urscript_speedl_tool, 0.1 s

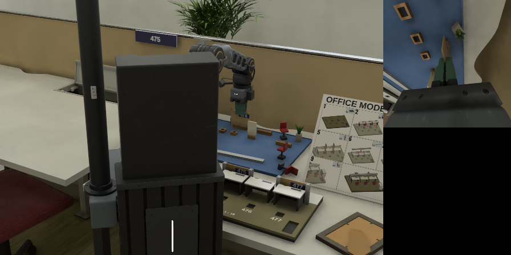R 196 728 1891, 0 100 0, 51 0 86, 2. Base. Camera 812, 0 39 92, 100 0 0

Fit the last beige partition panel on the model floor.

speedl(in_tool([-0.001, 0.000, -0.025, 0.00, 0.00, 0.00]), a=5)
rq_move(255)
set_base([0.000, 0.000, 0.00])
